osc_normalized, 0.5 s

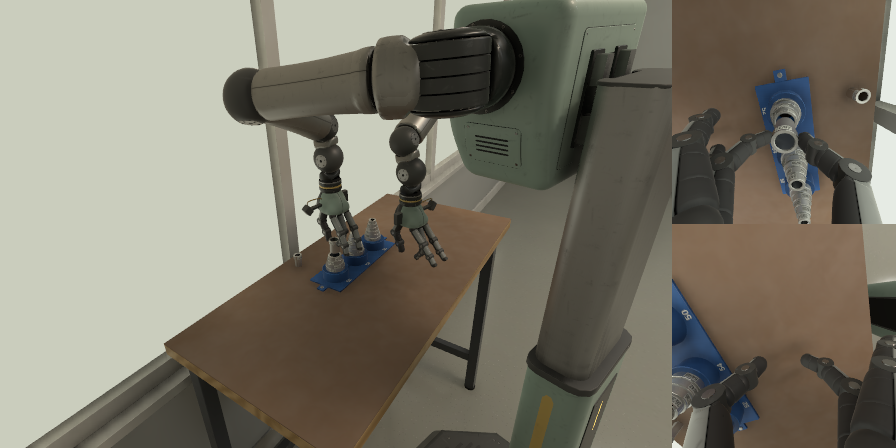R 347 -26 85, -2 0 -100, -100 0 2, 38, tips 0 -29 145, 23 101 131, 0 27 147, -23 102 129. L 485 133 131, -2 0 -100, 100 0 -2, 26, tips 0 24 145, 23 -78 145, 0 -20 146, -23 -77 145. Base. Camera -272 716 645, 71 -55 -44, -63 -77 -5

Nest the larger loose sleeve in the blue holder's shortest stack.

[0.000, 0.000, 0.000, 0.000, 0.000, 0.000, 0.40, 0.000, 0.000, 0.000, 0.000, 0.000, 0.000, 0.000, 0.000, 0.000, 0.000, 0.000, 0.000, -0.002, 0.006, -0.086, 0.000, 0.000, 0.000, 0.82, 0.000, 0.000, 0.000, 0.000, 0.000, 0.000, 0.000, 0.000, 0.000, 0.000, 0.000, 0.000, 0.000, 0.000, 0.000]
